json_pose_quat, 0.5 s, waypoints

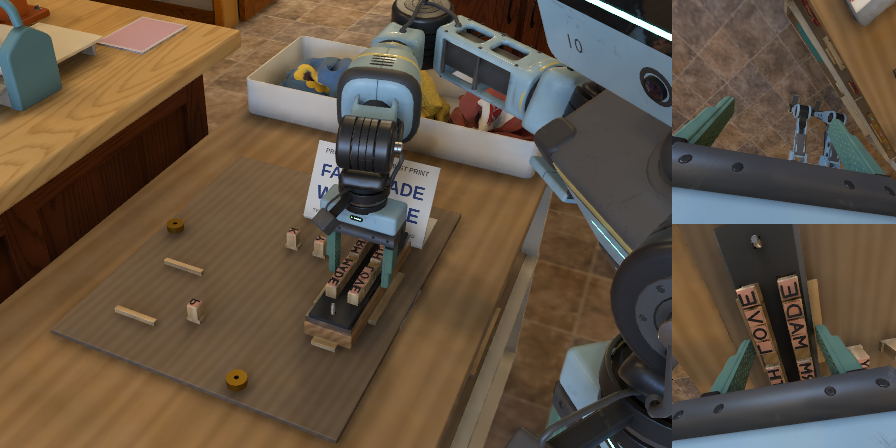R 395 -287 56, 0 1 -100, 78 -62 0, 71. L 414 307 329, 0 0 -100, 0 -100 0, 110. Base. Camera 630 496 737, -20 -78 -59, -97 23 2
{"right": {"position": [0.395, -0.287, 0.056], "rotation": [0.002, -0.900, -0.436, -0.003], "gripper": 0.071}, "left": {"position": [0.414, 0.307, 0.329], "rotation": [0.000, 1.000, 0.000, 0.000], "gripper": 0.110}, "base": [0.000, 0.000, 0.000]}

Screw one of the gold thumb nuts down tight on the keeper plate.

{"right": {"position": [0.394, -0.287, 0.079]}}
